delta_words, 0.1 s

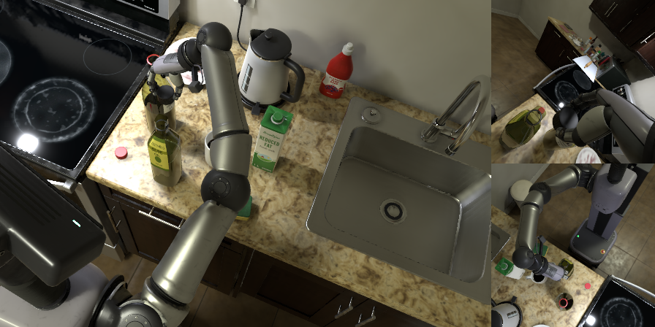R -100 845 626, -4 99 -13, -94 0 33, 32, tips 13 16 104, 20 61 106, 5 61 105, -8 37 46. Camera 2091, 8 88 47, 100 -9 0

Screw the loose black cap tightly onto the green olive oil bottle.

R left 5 down 7 near 21 ccw 6 close 15t501514498i499493499m500493498r500500500
